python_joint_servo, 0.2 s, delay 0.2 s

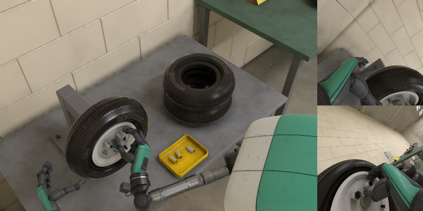R joints 43 8 -69 78 111 103 -25, 581 -73 304, 99 -15 0, -13 -86 48, 29, tips 15 25 124, 24 69 125, 6 69 125, -10 41 66, -21 40 59. L joints 29 13 -3 73 96 -43 10, 646 126 274, 19 -98 -1, -98 -19 1, 96, tips 15 21 118, 21 -115 119, 4 -115 120, -13 -116 117, -28 -113 96. Torso joints 268. Base. Camera 25 358 1208, 45 -50 -74, -77 -64 -4
right.servo_j([0.755, 0.144, -1.200, 1.358, 1.936, 1.803, -0.430])
right.gripper.move(0.029)
right.move_thumb(0.015, 0.025, 0.124)
right.move_index(0.024, 0.069, 0.125)
right.move_middle(0.006, 0.069, 0.125)
right.move_ring(-0.010, 0.041, 0.066)
right.move_little(-0.021, 0.040, 0.059)
left.servo_j([0.502, 0.227, -0.052, 1.277, 1.668, -0.759, 0.171])
left.gripper.move(0.096)
left.move_thumb(0.015, 0.021, 0.118)
left.move_index(0.021, -0.115, 0.119)
left.move_middle(0.004, -0.115, 0.120)
left.move_ring(-0.013, -0.116, 0.117)
left.move_little(-0.028, -0.113, 0.096)
torso.move(0.268)
base.move(0.000, 0.000, 0.000)

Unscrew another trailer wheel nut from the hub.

right.servo_j([0.629, -0.022, -0.861, 1.535, 2.227, 1.758, 0.130])
right.move_index(0.024, 0.068, 0.125)
right.move_little(-0.021, 0.039, 0.060)
left.servo_j([0.502, 0.227, -0.053, 1.280, 1.667, -0.758, 0.173])
left.move_thumb(0.015, 0.020, 0.118)
left.move_index(0.021, -0.114, 0.119)
left.move_ring(-0.013, -0.115, 0.117)
left.move_little(-0.028, -0.112, 0.097)
